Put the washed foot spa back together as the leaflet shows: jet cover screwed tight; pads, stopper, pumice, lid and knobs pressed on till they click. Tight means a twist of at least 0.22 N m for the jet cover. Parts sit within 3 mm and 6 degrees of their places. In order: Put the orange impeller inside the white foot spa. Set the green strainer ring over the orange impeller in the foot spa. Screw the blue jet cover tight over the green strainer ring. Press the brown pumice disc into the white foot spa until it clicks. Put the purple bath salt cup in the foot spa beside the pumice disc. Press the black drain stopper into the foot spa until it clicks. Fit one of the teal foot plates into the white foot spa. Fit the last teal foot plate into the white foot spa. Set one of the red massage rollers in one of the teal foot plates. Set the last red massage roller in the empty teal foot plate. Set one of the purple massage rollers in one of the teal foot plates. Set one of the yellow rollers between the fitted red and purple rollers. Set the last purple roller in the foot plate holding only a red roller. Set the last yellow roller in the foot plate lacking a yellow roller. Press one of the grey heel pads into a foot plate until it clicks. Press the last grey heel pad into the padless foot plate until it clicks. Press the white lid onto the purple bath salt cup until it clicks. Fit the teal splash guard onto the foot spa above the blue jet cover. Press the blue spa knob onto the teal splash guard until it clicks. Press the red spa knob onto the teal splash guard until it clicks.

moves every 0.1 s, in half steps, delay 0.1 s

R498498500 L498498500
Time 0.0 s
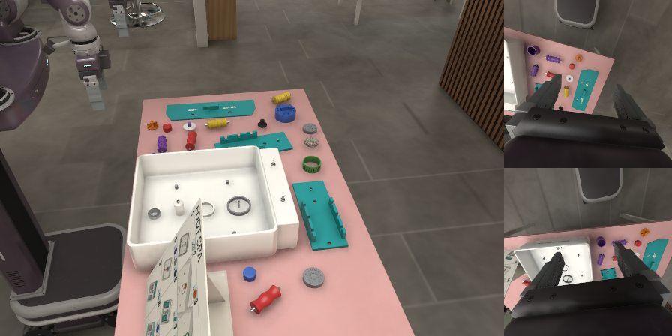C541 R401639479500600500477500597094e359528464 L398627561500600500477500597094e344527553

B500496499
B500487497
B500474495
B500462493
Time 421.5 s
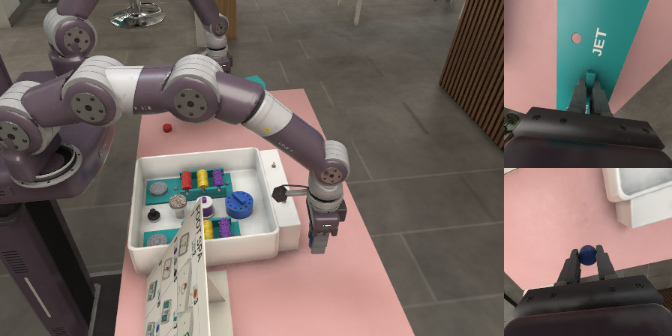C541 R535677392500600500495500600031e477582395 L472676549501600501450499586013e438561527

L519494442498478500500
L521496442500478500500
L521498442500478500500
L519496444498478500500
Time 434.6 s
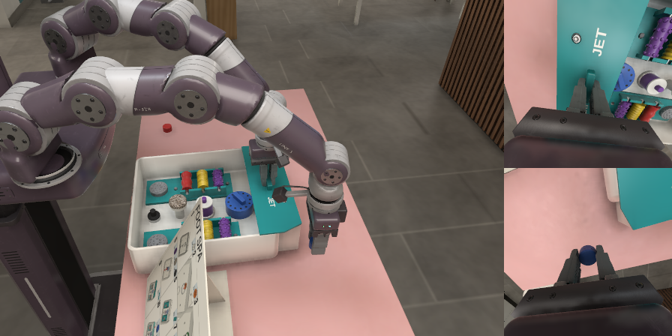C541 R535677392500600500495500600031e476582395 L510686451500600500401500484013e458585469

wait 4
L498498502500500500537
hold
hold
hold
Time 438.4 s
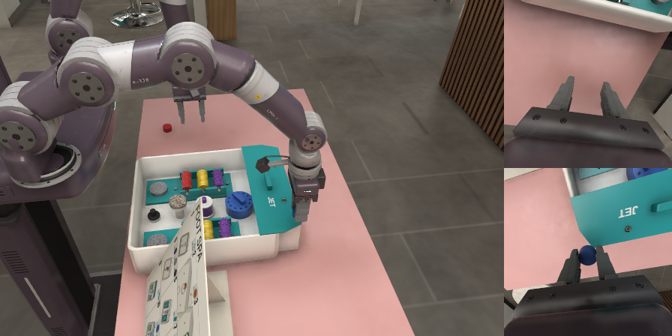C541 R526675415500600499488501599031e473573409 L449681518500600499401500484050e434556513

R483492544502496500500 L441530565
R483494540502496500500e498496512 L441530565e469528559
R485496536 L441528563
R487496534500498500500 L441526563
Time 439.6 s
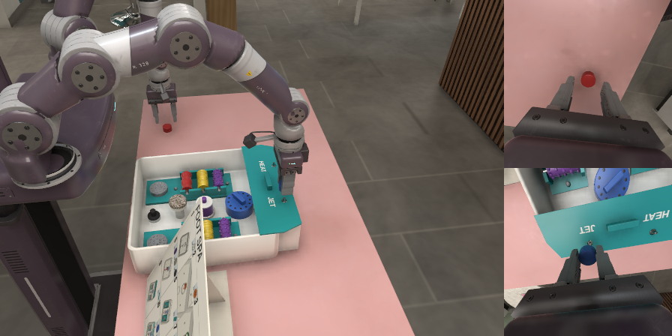C541 R520674434500600500485500599031e469571420 L423704547500600499401500484050e420577543

L496520506
R498498500 L496512502
L498504500e475510465
Le475506463
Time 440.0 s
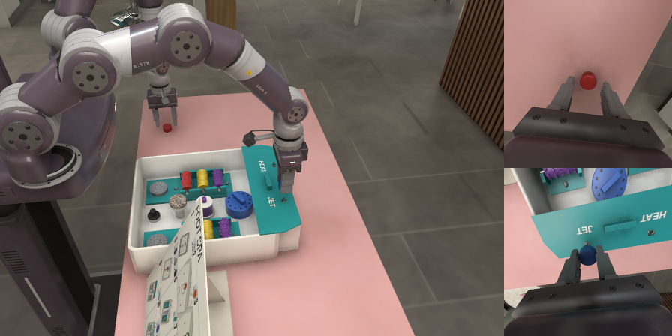C541 R520674435500600500485500599031e469571420 L422708548500600500401500484050e419581544

Le475504463
Le475506463
R498498500 Le475506463
Le475506463
R498500498 Le475506463
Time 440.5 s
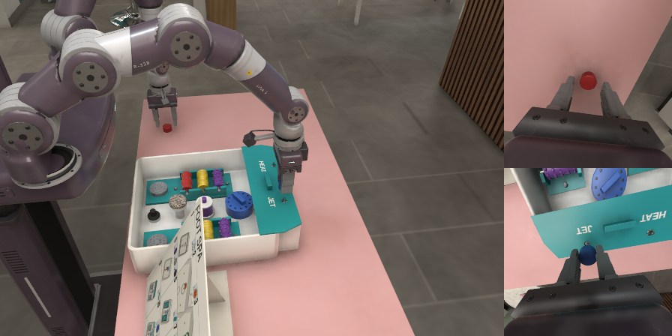C541 R520674435500600500485500599031e469571420 L422708548500600500401500484050e419581544

R500500496 Le475506463
Le475506463
Le475506463
Le475506463
Le475506463
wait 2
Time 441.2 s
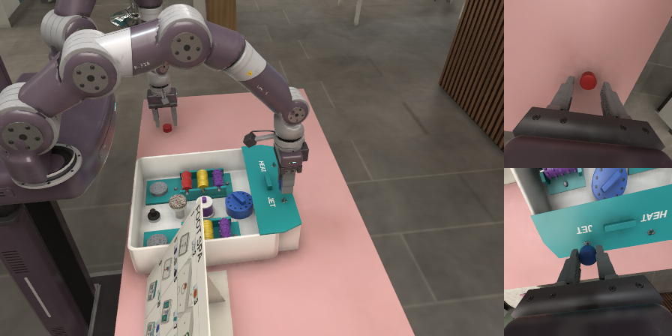C541 R520674435500600500485500599031e469571420 L422708548500600500401500484050e419581544

R496500496 L498500498
R496502496 L500502498
R498506496 L500504498
R498510498500498500500 L498506498
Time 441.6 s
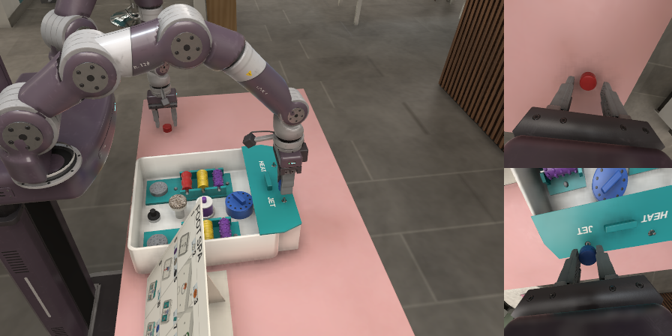C541 R520675434500600500485500599031e470572420 L422708548500600500401500484050e420582544

R498512498 L498506498e508508506
R500512498 L500506498e510508508
R500514496 L500506498e508508504
R500514496 L500508498
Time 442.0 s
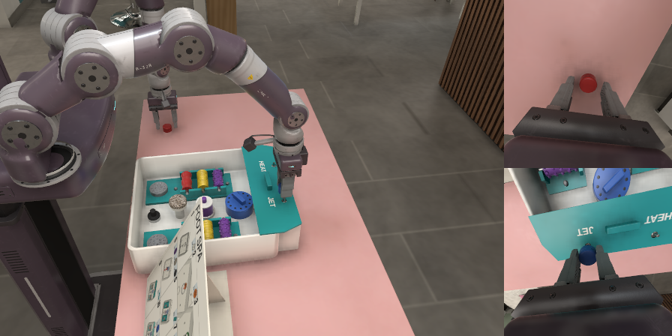C541 R520677434500600500484500599031e470573420 L423710548500600500401500484050e421583546

R500512498 L500506498
R498512500 L498506496
R498508498 L496504498
R498504498 L498502498
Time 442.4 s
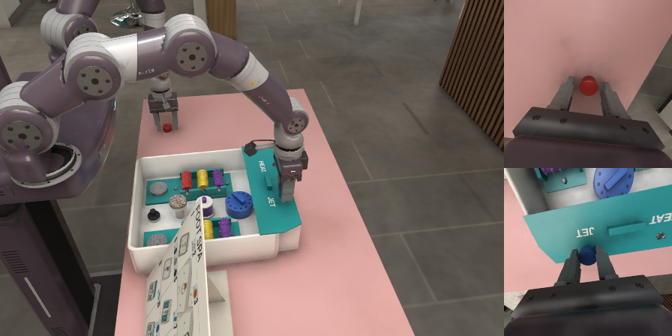C541 R520681434500600500484500599031e471576420 L423712548500600500401500484050e421585546

L498500498
hold
hold
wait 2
L500498496
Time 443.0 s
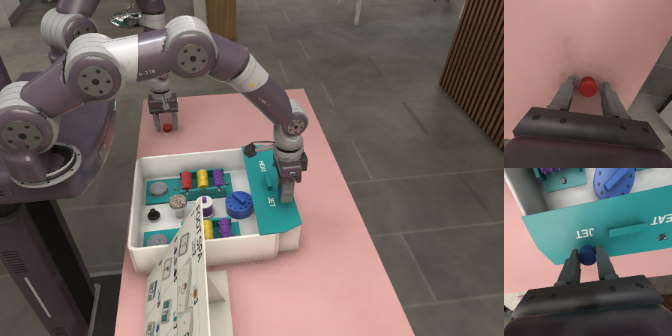C541 R520681434500600500484500599031e471577420 L422713548500600500401500484050e421585546

R498498496 L500498494
hold
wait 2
L500496500
L500496500502500500460
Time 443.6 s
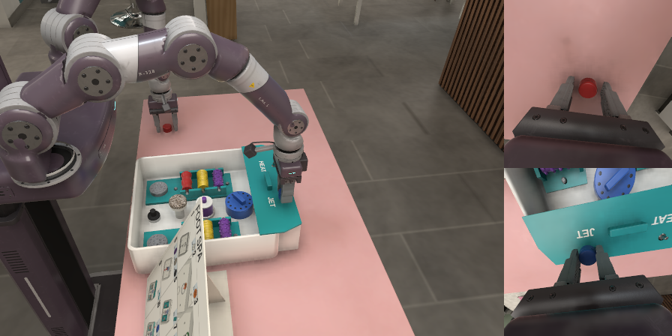C541 R520681434500600500484500599031e471576420 L423713547500600500401500484050e421585546

L498496498502502500460
L498498498500502500467
L498498498
hold
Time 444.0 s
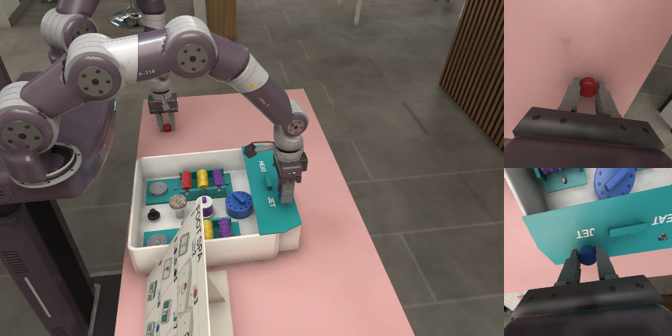C541 R520681434500600500484500599031e471576420 L423712547500600500401500485031e421585546

hold
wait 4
R500500498500500500490
R500502498
R498502498
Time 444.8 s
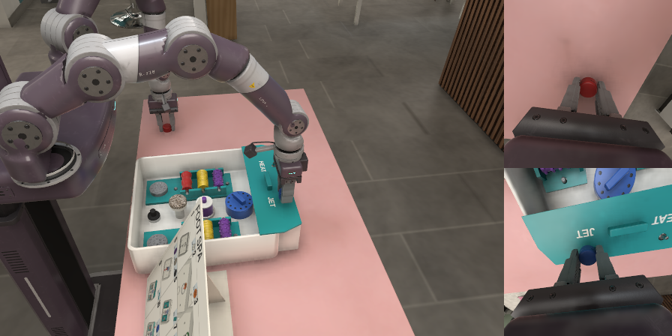C541 R521682434500600500484500599031e472577420 L423712547500600500401500485031e421585546

R498502500
R498502500
R498502498
R498504498
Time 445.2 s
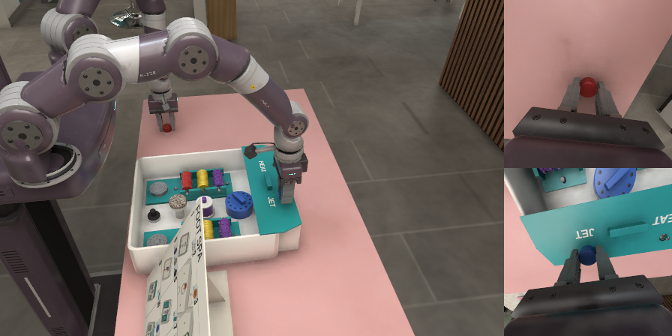C541 R520683434500600500484500599031e472578420 L423712547500600500401500485031e421585546

R498504498
R498502498
R498504498
L500498498
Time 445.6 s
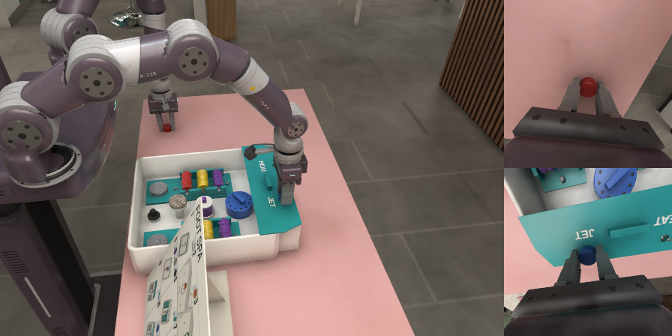C541 R520684434500600500484500599031e472578421 L423712547500600500401500485031e421585546

R498504496
R496502496
R496502496
R498502496
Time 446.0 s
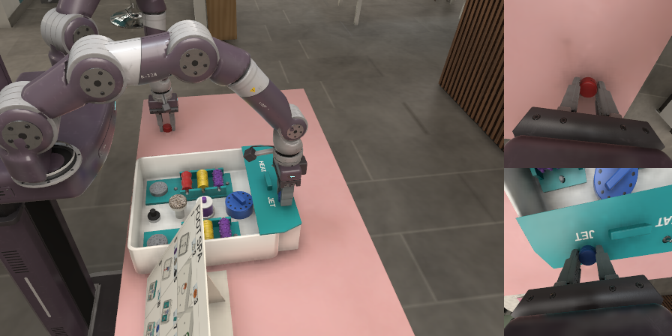C541 R520685434500600500484500599031e472579420 L423712547500600500401500485031e422585546

R498504496
R498504496
R498504496
R498504496
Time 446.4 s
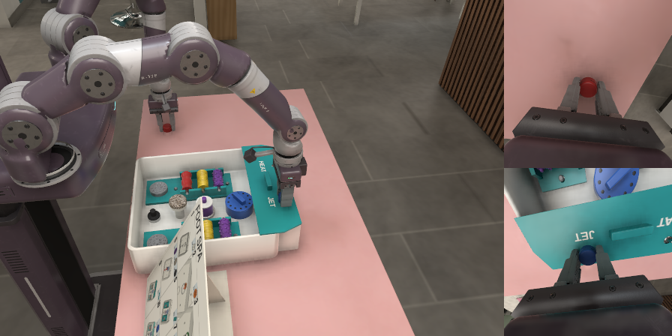C541 R520685434500600500484500599031e472579421 L423712547500600500401500485031e422585546

R498506496
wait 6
R498504496
R498502496
R498500496
hold
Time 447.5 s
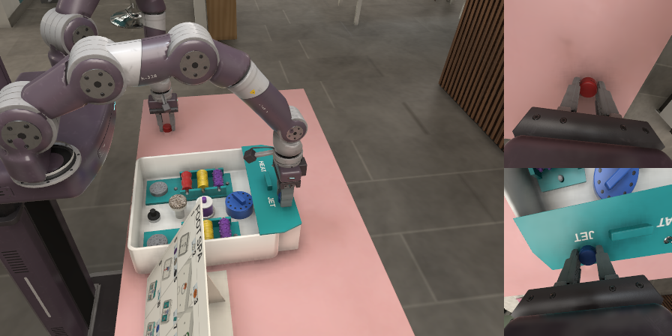C541 R520685434500600500484500599031e472580420 L423712547500600500401500485031e422585546

R498498496
hold
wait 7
R498498496498500500519
hold
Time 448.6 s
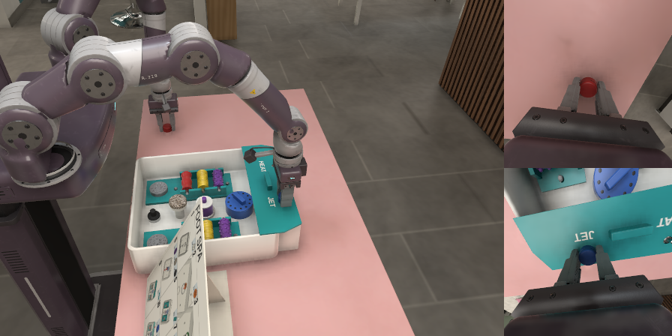C541 R520685434500600500484500599035e472579420 L423712547500600500401500485031e422585546

hold
hold
hold
hold
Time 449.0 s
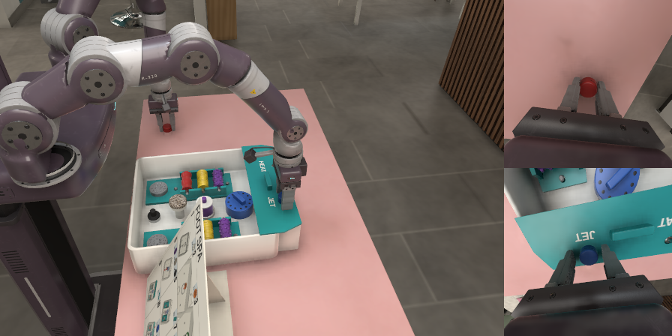C541 R520685434500600500484500599050e472579421 L423712547500600500401500485031e422585546

hold
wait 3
R498496498 L498490498
R498494498 L500482496
R498488498 L500468496
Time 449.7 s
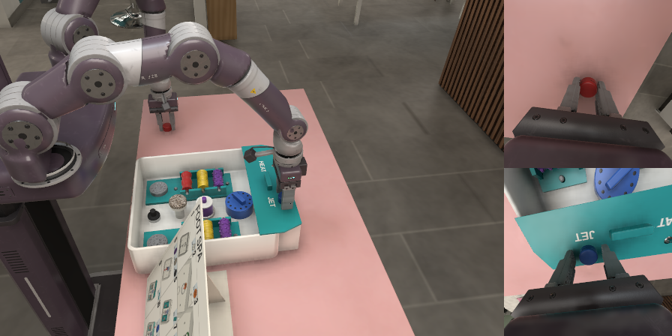C541 R520685434500600499484501599050e472579421 L423710547500600500401500485031e421583545

R498484498 L502456496
R498476496 L510448488500504500500
R498472496502500500500e498492498 L522442478500510500500e520446478
R498470492e496498496 L535444467498518500500e537446475
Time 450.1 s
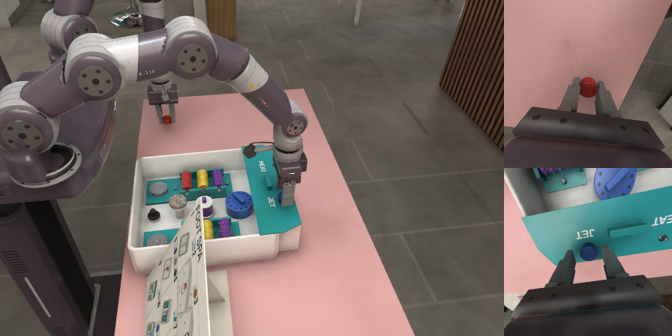C541 R520680434500600500484500599050e471576420 L426699545500600501401500488031e423572541

R498468486e492496494 L545450455498524502500e543452461
R500466478e492494492 L549452447500526500500e543456447
R503464468 L551452443500528500500
R503464458 L553454445498528500500
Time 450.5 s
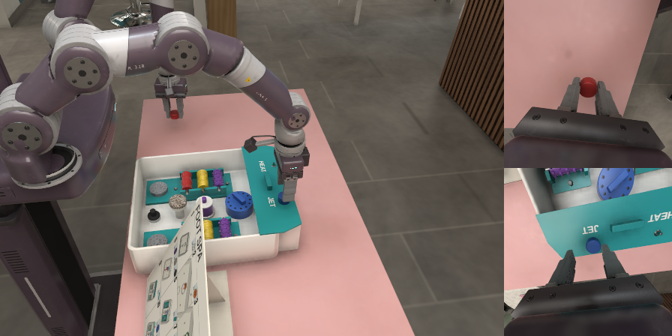C541 R521673430500600500484500599050e468572416 L437689534500600501400500507031e432562530

R503464452 L555454449498528500500
R505466448 L557454451498528500500
R503470446 L555456451500528500500
R503474442 L555460449500528500500
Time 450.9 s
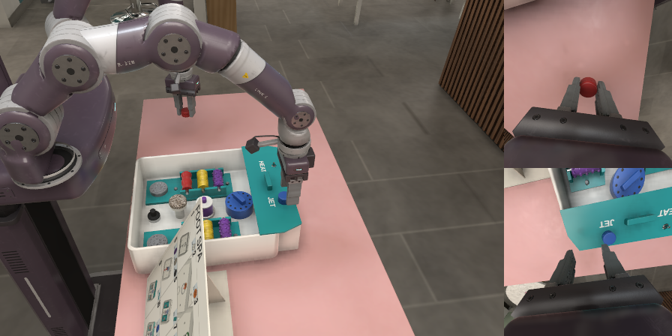C541 R522667420500600501484499599050e467568412 L447680524500600500403500526031e435555520

R503478440 L557468451500530500500
R501484440 L557478455498528500500
R503486438 L555486455498528500500
R503486442 L553492455498528500500
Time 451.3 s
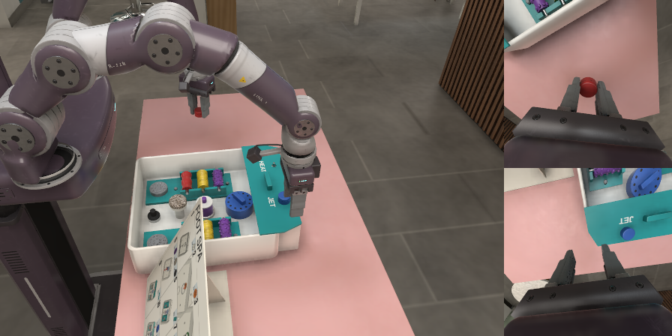C541 R523662405500600501484499599050e466565402 L461674513499600501413499548031e438551507

R505486448 L551496455498528500500
R505490458 L551498457498530498500
R501492468 L553498459500530498500
R498494478 L553498457500528500500
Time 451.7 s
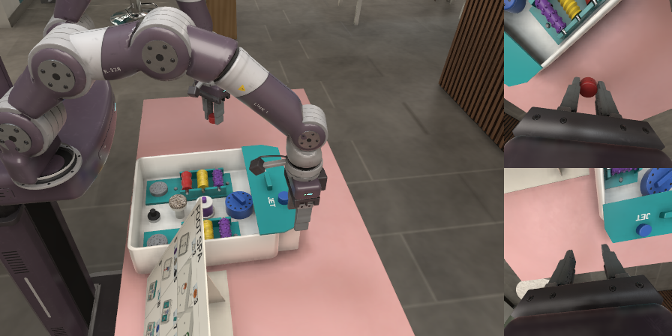C541 R524661395500600501484499599050e466565397 L473673504500600501425499566031e443553500

R498496488 L553496455498528500500
R498498496 L553496455498530498500
L553496457500530498500
R498498500 L551496459500528498500
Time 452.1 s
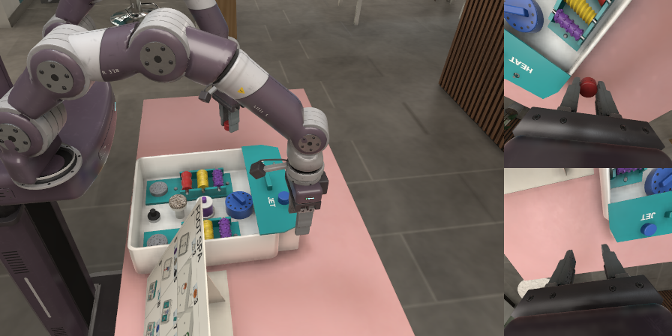C541 R524660393500600500484500599050e466564396 L485673494499600501442499581031e447557493

L551496457498528498500
L547494459498528500500
Re510484500 L545494461500528500500e531512477
Re510484500 L549496461500528498500e533516477
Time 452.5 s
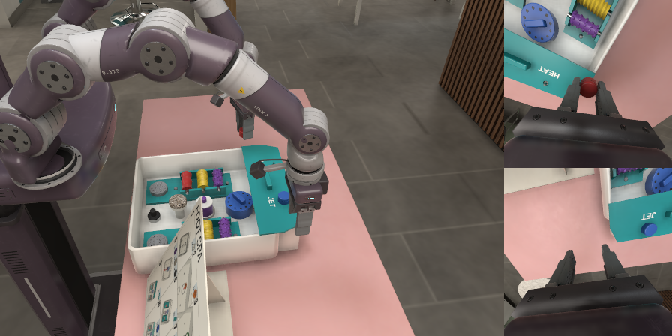C541 R524660393500600500484500599050e466564396 L497672484499600501461499592031e453561488

L551498459498526498500
L549498459498524498500
L543500461500522498500
L537504465500516498500
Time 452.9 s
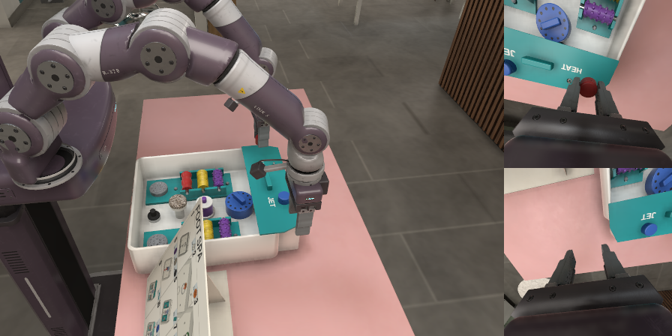C541 R524660393500600500484500599050e466564396 L508672475500600501479499598031e457567483

L531506471500510500500
L525506477
L516508482
L510504488498500498500
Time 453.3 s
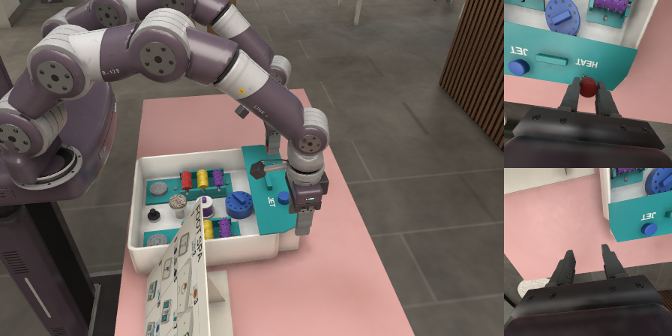C541 R525660393500600500484500599050e466564396 L514674469499600501484499599031e460574479

L506500492
hold
hold
hold
hold
